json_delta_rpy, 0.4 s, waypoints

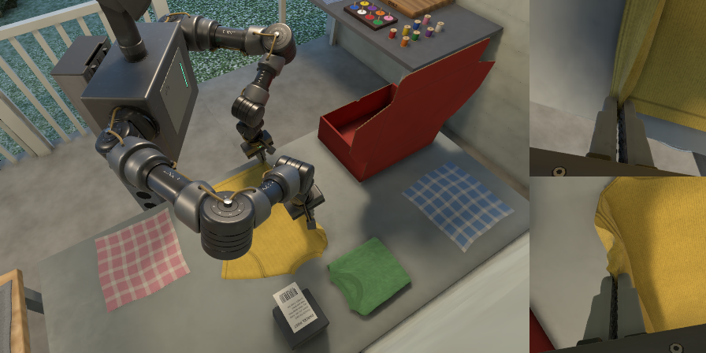R 552 -256 895, 22 15 -96, -83 -49 -27, 3. L 374 16 824, 13 9 -99, -81 -57 -16, 4. Base. Camera 487 -735 1777, -8 57 -82, 100 8 -5

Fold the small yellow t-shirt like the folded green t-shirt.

{"right": {"position": {"x": -35.6, "y": -24.6, "z": -12.3}, "rotation": {"roll": 2.9, "pitch": -3.1, "yaw": -1.5}, "grip": 0.00}, "left": {"position": {"x": -9.5, "y": -6.3, "z": -2.7}, "rotation": {"roll": 1.4, "pitch": -2.0, "yaw": 0.0}, "grip": 0.06}, "base": {"forward": 0.0, "left": 0.0, "turn_left": 0.1}}
